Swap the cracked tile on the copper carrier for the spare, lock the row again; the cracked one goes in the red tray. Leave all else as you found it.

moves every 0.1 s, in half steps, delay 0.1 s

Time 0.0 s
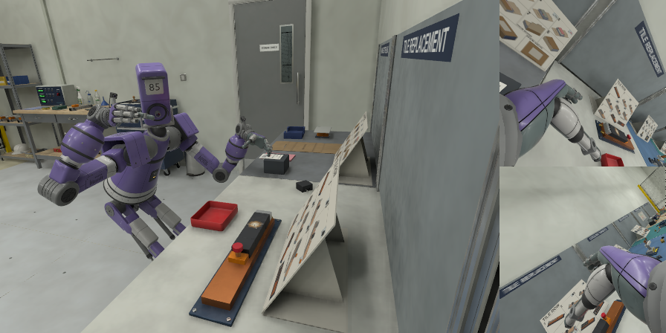C520 R413543480598516493499467406096t515488623i521606624m504606625r487607622e328603479 L502602571478520405403486520096t515512623i521394624m504394625r487393622e453655634

hold
Le504496526
Le511490567
Le514480592
Le513470599
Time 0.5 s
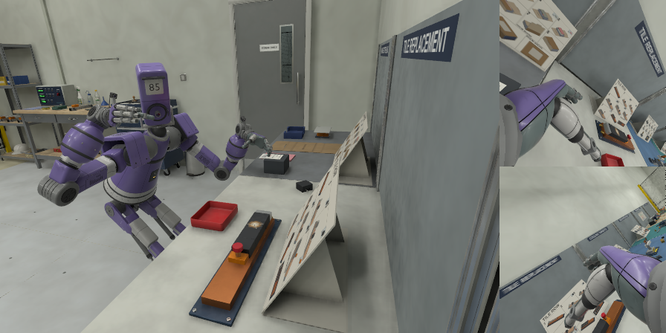C520 R413543479598516493499467406096t515488623i521606624m504606625r487607622e328603479 L502602571478521405403486520096t515512623i521394624m504394625r487393622e454654640

Le512460596
Le511452593
Le511446587
Le510440580
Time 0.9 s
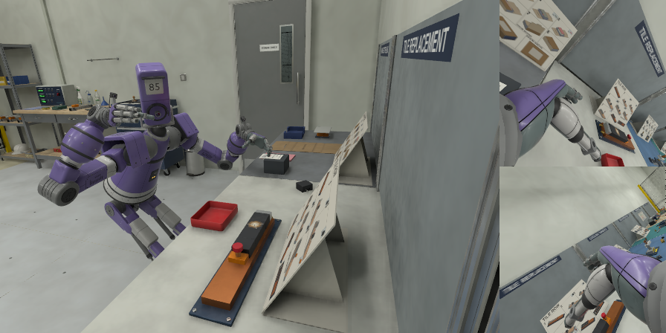C520 R413543480598516493499467406096t515488623i521606624m504606625r487607622e328603479 L502602571478521405403486520096t515512623i521394624m504394625r487393622e457646661

Le507434572
Le506430563
Le506430554
L500500500e504428547
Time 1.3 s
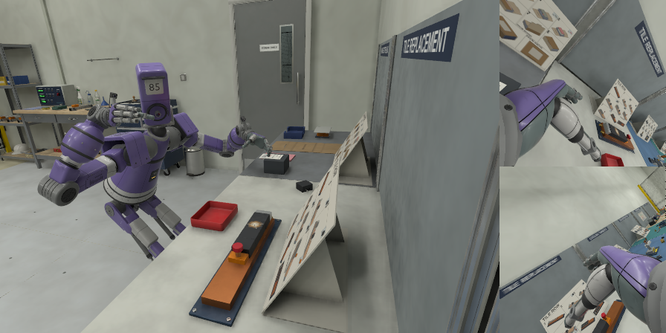C520 R413543480598516493499467406096t515488623i521606624m504606625r487607622e328603479 L502602571478520405403486520096t515512623i521394624m504394625r487393622e459632676

Le502434538
Le500438530
Le501442524
Le500446520
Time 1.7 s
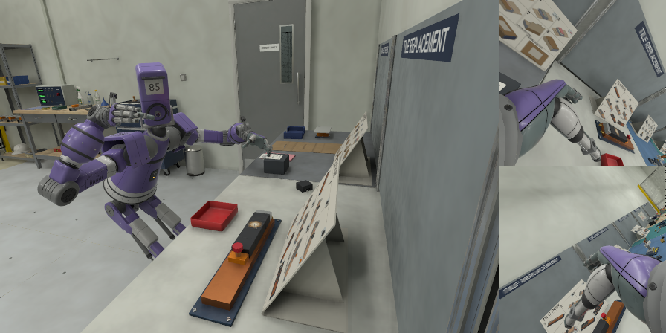C520 R413543480598516493499467406096t515488623i521606624m504606625r487607622e328603479 L502602571478520405403486520096t515512623i521394624m504394625r487393622e460618685

Le498454514
Le499454513
Le500456511
Le499462508
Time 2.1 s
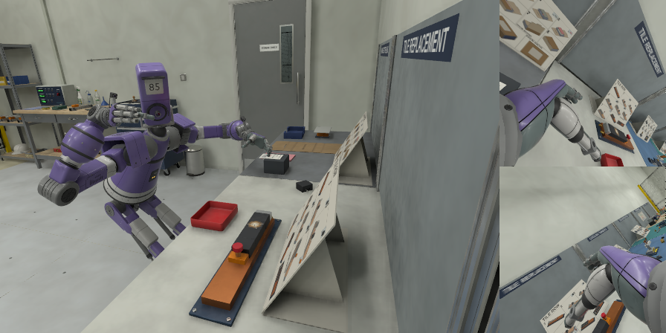C520 R413543480598516493499467406096t515488623i521606624m504606625r487607622e328603479 L502602571478520405403486520096t515512623i521394624m504394625r487393622e460607688

Le497466507
hold
hold
L500502500
